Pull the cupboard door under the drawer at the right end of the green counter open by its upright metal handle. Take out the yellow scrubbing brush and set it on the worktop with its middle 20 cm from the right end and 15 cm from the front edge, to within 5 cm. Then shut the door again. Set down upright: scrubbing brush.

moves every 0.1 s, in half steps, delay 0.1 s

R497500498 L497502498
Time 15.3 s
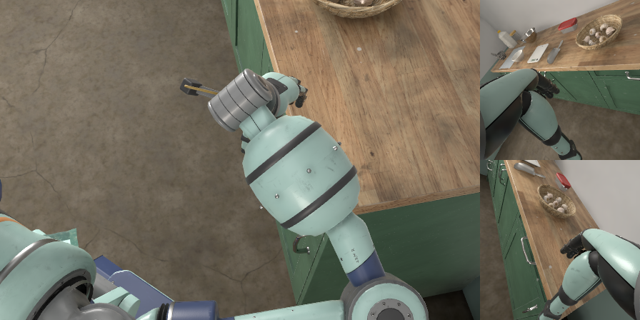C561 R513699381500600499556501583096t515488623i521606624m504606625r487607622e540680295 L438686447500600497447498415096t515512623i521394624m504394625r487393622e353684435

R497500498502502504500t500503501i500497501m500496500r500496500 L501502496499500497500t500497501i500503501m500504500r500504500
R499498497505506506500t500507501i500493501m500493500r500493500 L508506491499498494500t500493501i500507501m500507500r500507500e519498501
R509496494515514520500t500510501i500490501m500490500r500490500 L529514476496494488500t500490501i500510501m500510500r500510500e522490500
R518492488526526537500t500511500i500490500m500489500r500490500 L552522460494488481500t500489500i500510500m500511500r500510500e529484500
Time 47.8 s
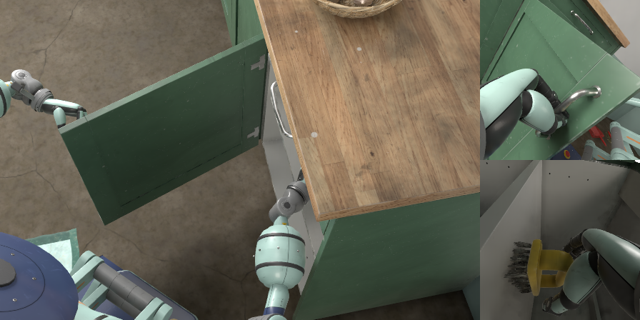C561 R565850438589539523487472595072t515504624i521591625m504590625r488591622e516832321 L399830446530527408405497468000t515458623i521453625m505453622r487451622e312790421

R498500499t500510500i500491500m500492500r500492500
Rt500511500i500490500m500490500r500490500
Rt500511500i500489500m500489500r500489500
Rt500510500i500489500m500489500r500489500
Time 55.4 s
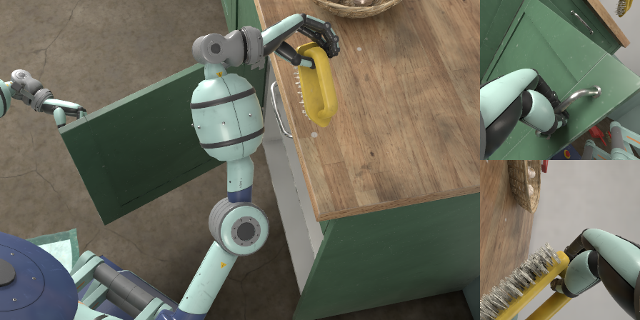C561 R545712424585539465547473584008t515535624i521558626m504558626r487558621e499747351 L399830446530527408405497468000t515458623i521453624m505453621r487451622e312790421

R592520483501512498500
R576524484501510498500
R562530487501508498500t499500499
R548530490501506498500 Lr501505497
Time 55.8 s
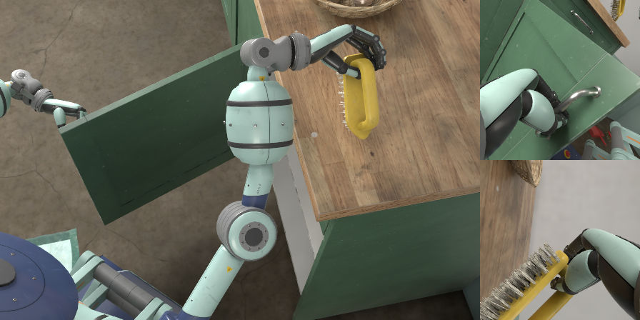C561 R563717420582540458554472580007t515536625i521558625m504558626r487558621e502749350 L398830446530527408405497468000t515458623i521453624m505453621r487451622e312790421

R532532495500504500500
R518528498500504500500
R508518498i500500501
R501510498 Lr501505498
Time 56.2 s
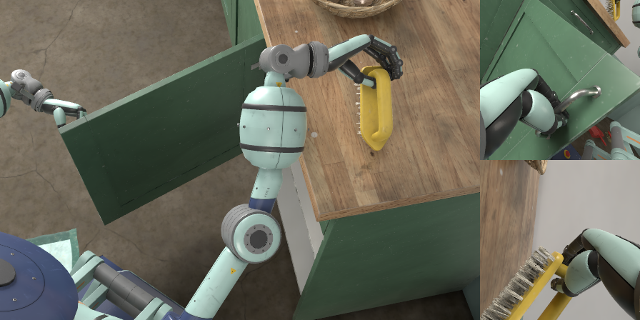C561 R569722420581540456556472578008t515535624i521558625m504558626r487558621e504751350 L398830446530527408405497468000t515458623i521453624m505453621r487451622e312790421

hold
hold
hold
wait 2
R493502495
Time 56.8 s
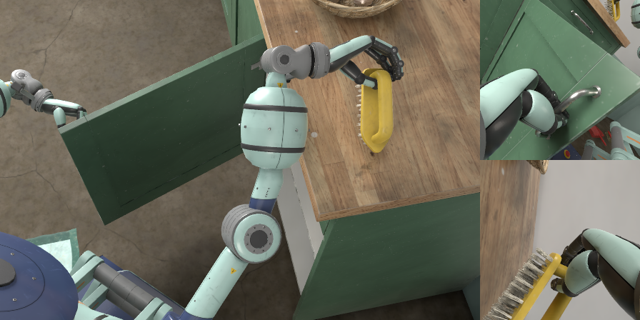C561 R570723421581540456556472578008t515535624i521558626m504558626r487558621e504752350 L398830446530527408405497468000t515458623i521453624m505453621r487451622e312790421

hold
hold
R495504497
R494508501497496501500
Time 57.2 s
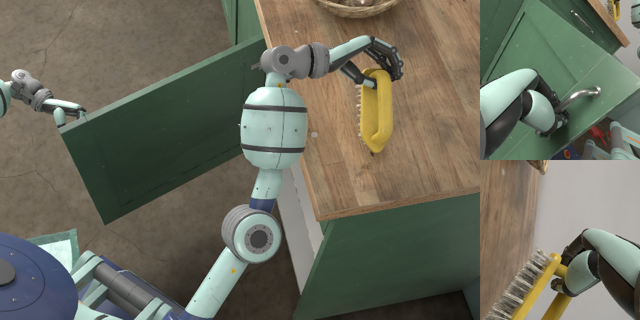C561 R570723421581540456556472578008t514535624i521558626m504558626r487558621e504752350 L398830446530527408405497468000t515458623i521453624m505453621r487451622e312790421

R494512508493492503500
R495520518489488505500t500499500
R492528526484482506500
R489536526481478506500
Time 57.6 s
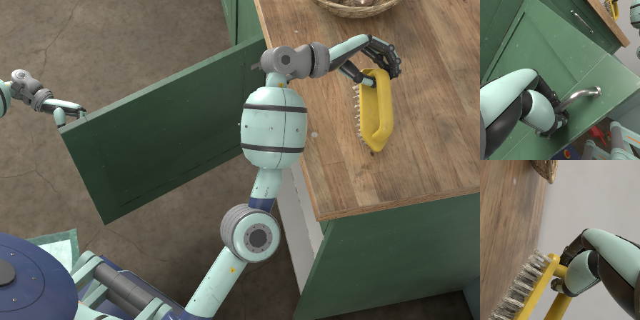C561 R569727426583539460549481585008t515535624i521558626m504558626r487558621e503753351 L398830446530527408405497468000t515458623i521453624m505453621r487451622e312790421

R489538524481478506500t500501500
R491538520484482506500t500501500
R491532516488484504500
R490528510491488503500
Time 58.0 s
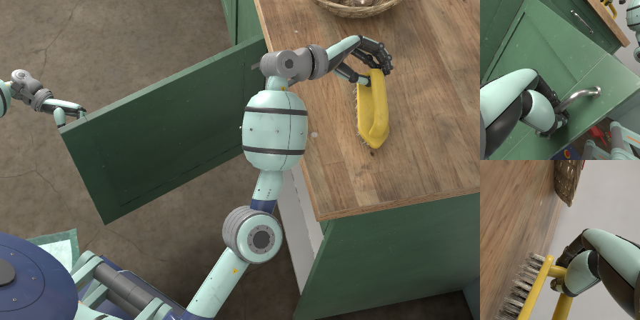C561 R568734431586538467538493592008t515535624i521558626m504558626r487558621e504756351 L398830446530527408405497468000t515458623i521453624m505453621r487451622e312790421

R493524507493492503500e494506505
R493516503
hold
R495504497
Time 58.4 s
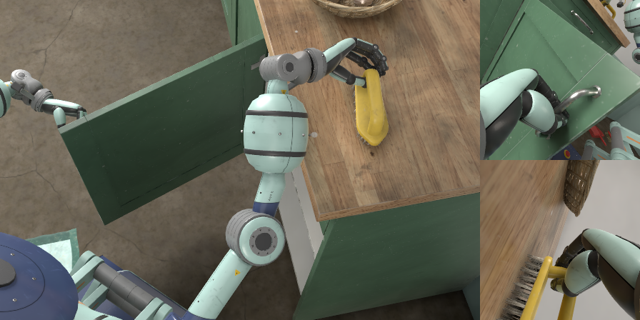C561 R567738433588538470534497594008t515535624i521558626m504558626r487558621e506758351 L398830446530527408405497468000t515458623i521453624m505453621r487451622e312791421

hold
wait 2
Rt500497500i500503500m500503500r500503500
Rt501493500i500507500m500507500r500507500
Rt501490500i500510500m500510500r500510500
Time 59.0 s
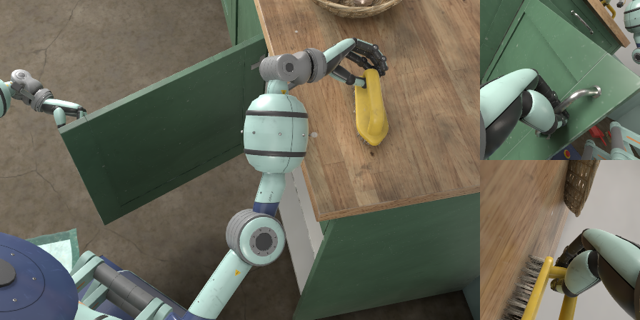C561 R567738433587538470534497594013t515533624i521561626m504561625r487561621e506758351 L398830446530527408405497468000t515458623i521453624m505453621r487451622e312790421

Rt500489500i500511500m500511500r500511500
Rt500489500i500511500m500511500r500511500
Rt500489500i500511500m500511500r500511500
Rt500489500i500511500m500511500r500511500
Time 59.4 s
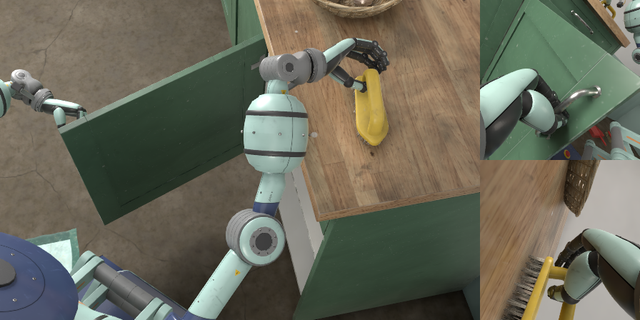C561 R567738433587538470534497594040t515519624i521575626m504575626r487575621e506758351 L398830446530527408405497468000t515458623i521453624m505453621r487451622e312790421

Rt500488500i500511500m500511500r500511500
Rt500488500i500511500m500511500r500511500
Rt500490500i500510500m500509500r500510500
hold
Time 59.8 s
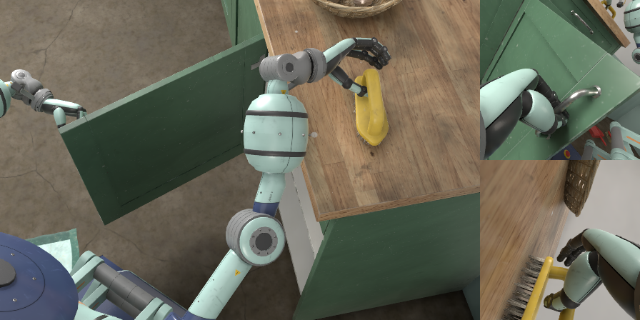C561 R567738433587538470534497594065t515507625i521587626m504587626r487587621e506758351 L398830446530527408405497468000t515458623i521453624m505453621r487451622e312790421

hold
hold
Rm500501500
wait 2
R488502496497502501500 L504504491502498501500
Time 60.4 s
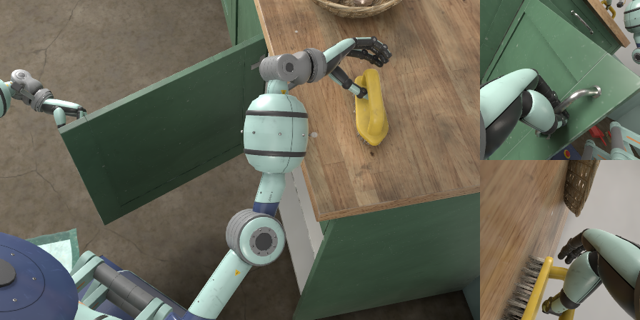C561 R567738433587538470534497594074t515502624i521591626m504591626r487592621e506758351 L398830446530527408405497468000t515458623i521453624m505453621r487451622e312790421

R478500497494504501500 L510504478502496501500
R457498499490506500500 L527504453500490500500
R437496503488508499500 L542504429500484500500
R428494509488506499500 L557502413500482500500t507462476i497523487r501505497
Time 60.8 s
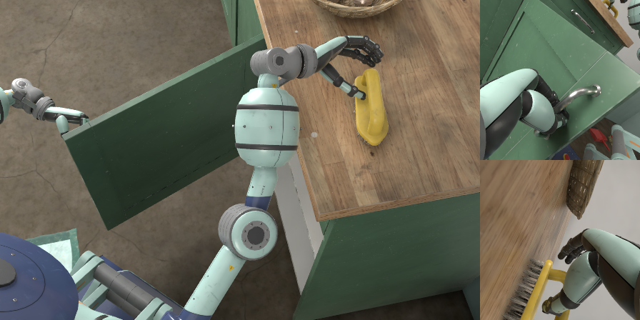C561 R561738434586537465537502593074t515502624i521591626m504591626r487592621e502757353 L403831439535528410407497463000t514458623i521453624m505453622r488455621e309790419

R428494513488500499500 L567500406500480500500
R427496515493496500500e455482520 L572500406500478500500t507462477
R428498516496494499500e465482512 L575500413500478500500m499507497
R431494516497492501500e466484511 L580502419500478500500
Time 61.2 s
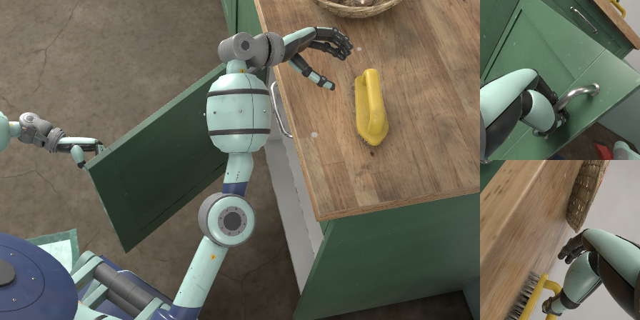C561 R546736439586534462537509592074t515502624i521591626m504591626r487592621e493753358 L418831419548528417414497449000t513456622i521453624m505451622r488457619e302789413

R430496517499490502500e465486512 L587502424498476499500
R430494517498488503500e463484508 L594502427500476500500
R438494516498488503500e464486509 L601504431500476500500t509463478
R457496509e470492508 L605504439500476500500t509463477
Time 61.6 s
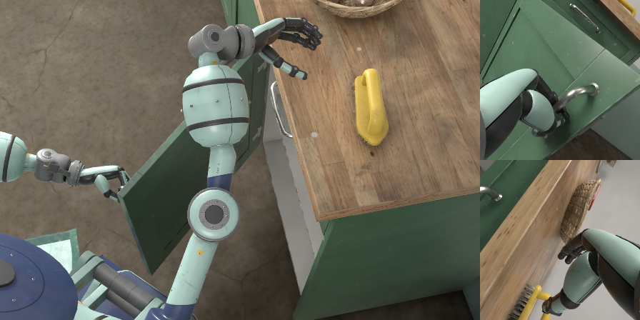C561 R530734444589534469529511595074t515502624i521591626m504591626r487592621e485746358 L441831399564528428426497433000t512456622i521455624m503453622r488457619e311799419

R476500503499496502500 L610502447500474500500i497522487
R490504500 L614498450500474500500
L618496455500474500500
L617496461502476501500e661576509
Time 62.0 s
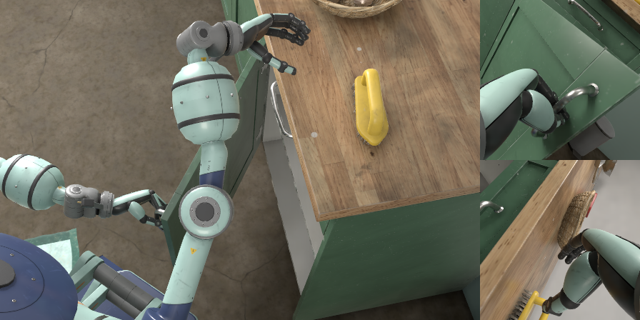C561 R527734445589535471527512596074t515502624i521591626m504591626r487592621e484745358 L462830387575527440438496422000t512456622i521455624m503453622r488458619e328815423

L616496468503474499500e664562494
L619498472503474499500e664554477
L621500476500472500500e661546460
L623502483500472500500e653534447
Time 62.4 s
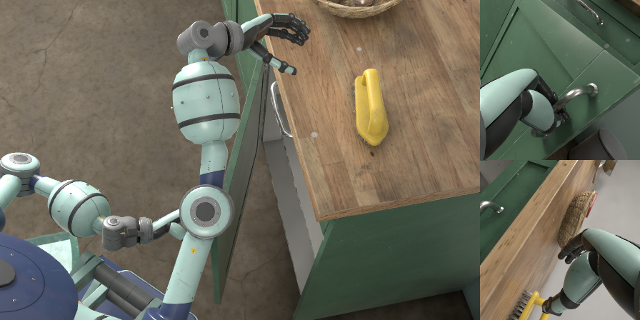C561 R527734445589535471527512596074t515502624i521591626m504591626r487592621e484745358 L491830378587527458457496410000t512455622i521456624m502452622r488458619e371834417

L625504491502472501500e644520439
L622504499502470501500e632506435
L616504507500470500500e619496434
L605504514500474500500e606474449
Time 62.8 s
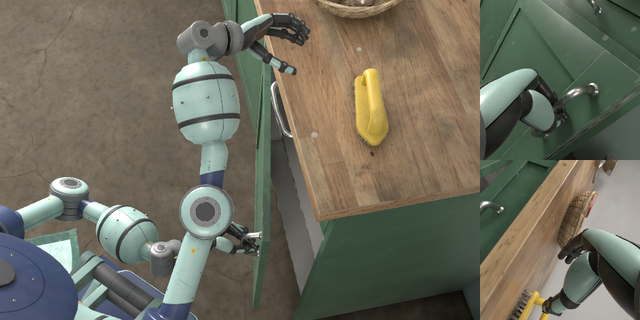C561 R527734445589535471527512596074t515502624i521591626m504591626r487592621e484745358 L517830375593527477477496403000t512455622i521456624m502452622r488458619e400837402

L588504517502478501500e590456465
L569504516502482501500e571454474
L554504517500486500500e555458480
L542502517500488500500e544468479
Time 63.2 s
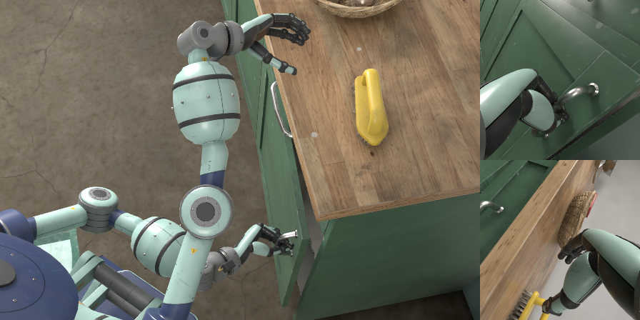C561 R527734445589535471527512596074t515502624i521591626m504591626r487592621e484745358 L533831376596527489490497401000t512455622i521455624m502452622r488458619e414830396

L533502515500490500500
R495502497 L518502512
L506502512500498500500t507471485i498516491m502506497
Lt502490496i499506497m501502499
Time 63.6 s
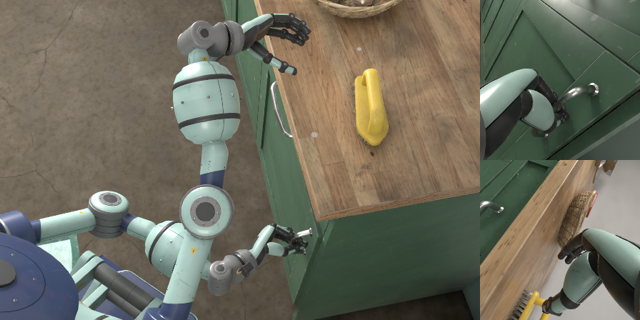C561 R527734445589535471527512596074t515502624i521591626m504591626r487592621e484745358 L540831377596527495495497400000t512455622i521455624m502452622r488458619e421826391

L496502509t500501500i499500500m500499500
Li500501500r500499500
Lt500499499i500501500
Lt500498499i500501500m499498500r500498500
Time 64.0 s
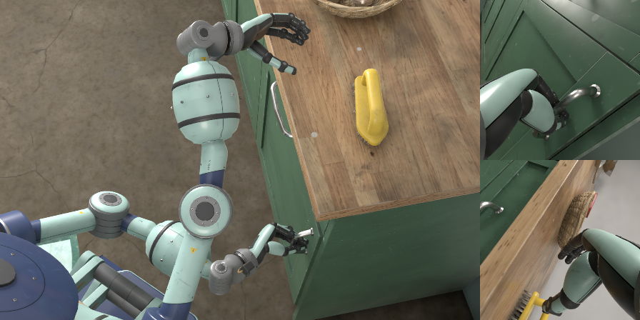C561 R527734445589535471527512596074t515502624i521591626m504591626r487592621e484745358 L540831378596527495496496400000t512460623i521453625m502451622r488457619e422826391

Lt500500499i500498500m499497500r500496500
Lt501505500i500492500m499492501r499490501
Lt503512501i501485502m500489502r499487502
Lt504517501i500482501m501488502r499485502
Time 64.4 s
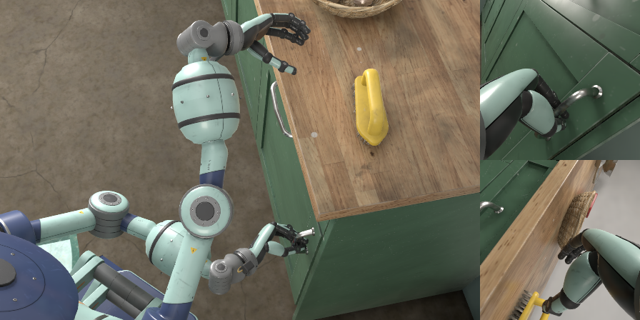C561 R527734445589535471527512596074t515502624i521591626m504591626r487592621e484745358 L540831378596527495496496400000t512463623i521450625m501446623r488450619e421826391

Lt503517501i500483501m501487502r500486501
Lt501513500i500486499m502487501r500485501
Li500489499m502489500r500488501
Lt500503500m501493500r500490501
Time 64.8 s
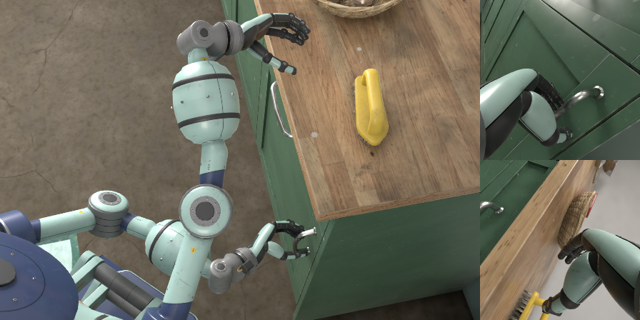C561 R527734445589535471527512596074t515502624i521591626m504591626r487592621e484745358 L540831378596527495496497400037t515482624i521429625m503429625r487432621e421826391

Lt500500501i500497500
Lt500499500
L496500499
L485500497t500499500
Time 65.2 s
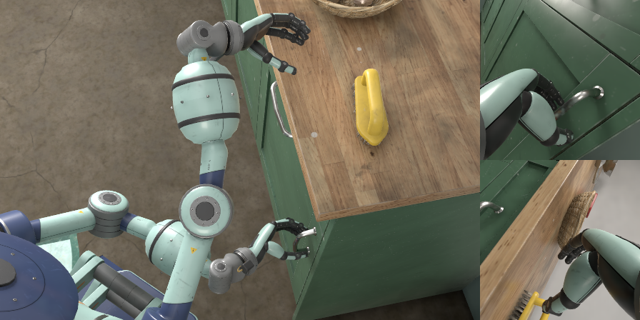C561 R527734445589535471527512596074t515502624i521591626m504591626r487592621e484745358 L540831378596527495496497400043t515482624i521425625m504425625r487424622e421826391

L471498492
L444496490
L420492489e460518533
L412488498e453514540
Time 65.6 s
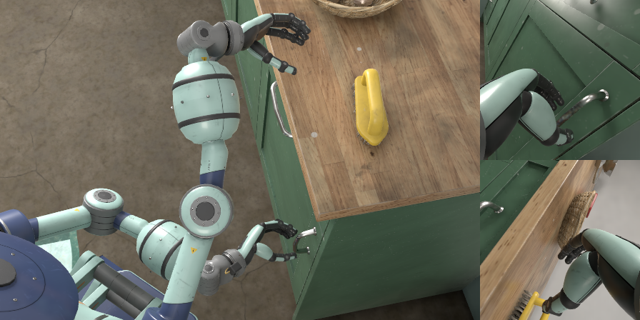C561 R527734445589535471527512596074t515502624i521591626m504591626r487592621e484745358 L531830377596527495496496400043t515482624i521425625m504425625r487424622e417828394

L418486507e452512538
L441490508e464514521
L466494503e478516504
L484498501e489512498
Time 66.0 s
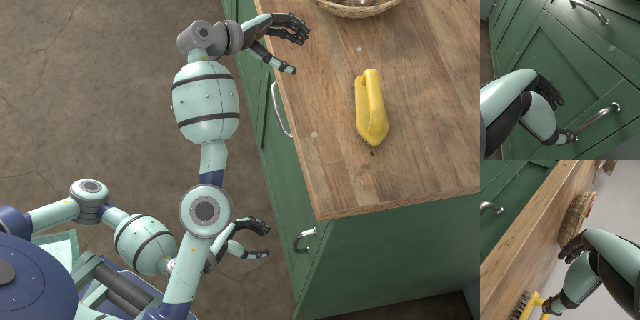C561 R527734445589535471527512596074t515502624i521591626m504591626r487592621e484745358 L516828378596527495495497400042t515482624i521425625m504425625r487424622e407831402

hold
L498500499
hold
hold
hold
